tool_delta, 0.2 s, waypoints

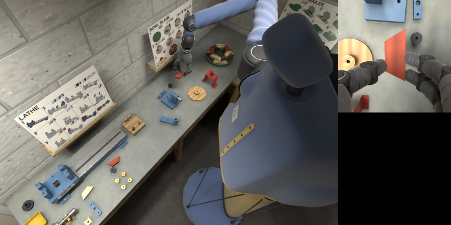R 89 1089 1028, -10 99 -11, -75 0 66, 26, tips 0 -24 176, 15 24 178, -15 26 178. Base. Camera 2106, 0 84 54, 100 0 0

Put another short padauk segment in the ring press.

R446498492500499499485t500514495i500488496m500487497 B500500500
